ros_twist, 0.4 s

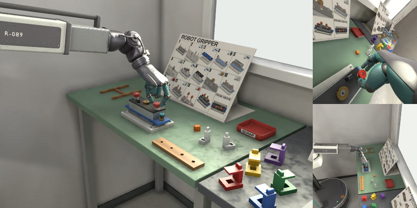R 625 -283 100, -1 1 -100, 6 -100 -1, 30, tips 14 25 122, 24 69 123, 6 70 122, -8 28 67, -17 31 58. Base. Camera -257 -904 529, 76 54 -38, 58 -82 0

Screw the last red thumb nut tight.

twist: {linear: {x: -0.001, y: 0.004, z: 0.000}, angular: {x: 0.01, y: 0.00, z: 1.99}}
gripper: {position: 0.032}
thumb: {thumb_x: 0.002, thumb_y: -0.002, thumb_z: 0.000}
index: {index_x: 0.000, index_y: 0.002, index_z: 0.000}
middle: {middle_x: 0.000, middle_y: 0.002, middle_z: 0.003}
ring: {ring_x: 0.000, ring_y: 0.005, ring_z: 0.016}
little: {little_x: -0.003, little_y: 0.002, little_z: 0.017}
cmd_vel: {linear: {x: 0.000, y: 0.000}, angular: {z: 0.000}}
